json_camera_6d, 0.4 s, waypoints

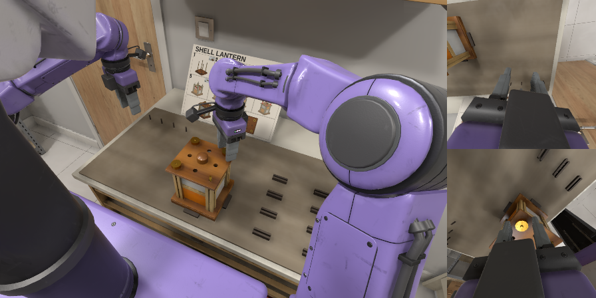R 9 2 619, -3 70 71, 41 66 -63, 44. L -287 -131 690, -3 70 71, -77 -47 43, 44. Base. Camera 626, 3 -70 -71
{"right": {"position": [0.009, 0.002, 0.619], "rotation": [0.913, -0.267, 0.307, 0.405, 0.659, -0.633], "gripper": 0.044}, "left": {"position": [-0.287, -0.131, 0.690], "rotation": [-0.637, 0.534, -0.556, -0.770, -0.473, 0.428], "gripper": 0.044}, "base": [0.000, 0.000, 0.000]}

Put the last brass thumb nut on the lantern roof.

{"right": {"position": [0.016, -0.021, 0.599], "rotation": [0.914, -0.267, 0.306, 0.405, 0.660, -0.633], "gripper": 0.044}, "left": {"position": [-0.287, -0.131, 0.690], "rotation": [-0.637, 0.531, -0.559, -0.770, -0.470, 0.431], "gripper": 0.044}, "base": [0.000, 0.000, -0.001]}
